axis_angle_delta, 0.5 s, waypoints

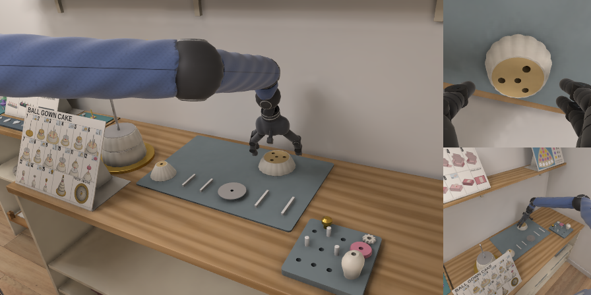R 965 -581 77, 37 9 -92, -25 97 0, 130, tips 0 -77 177, 15 75 178, -15 75 178. Base. Camera -150 -1113 788, 72 49 -49, 52 -85 -10

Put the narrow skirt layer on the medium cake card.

position: -0.2 -0.1 -4.6; rotation: -0.19 0.98 0.07 0.1; gripper: 13.0; thumb: 0.0 0.0 0.0; index: 0.0 0.0 0.0; middle: 0.0 0.0 0.0
base: 0.0 0.0 0.0
